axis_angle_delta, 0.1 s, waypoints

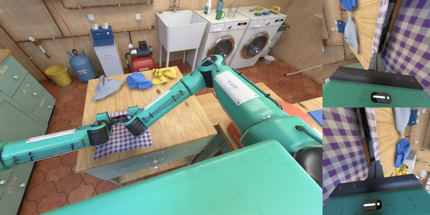R 568 7 856, 79 0 -62, 62 0 79, 2. L 570 154 856, 79 0 -62, -62 0 -79, 2. Base. Camera 128 -20 1429, 60 -17 -78, -28 -96 0

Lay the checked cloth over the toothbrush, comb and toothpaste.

right position: 0.2 0.0 0.1; rotation: -0.70 -0.71 -0.08 0.3; gripper: 0.5
left position: 0.2 0.1 0.1; rotation: 0.15 -0.99 0.00 0.3; gripper: 0.0
base: 0.1 -0.1 0.0
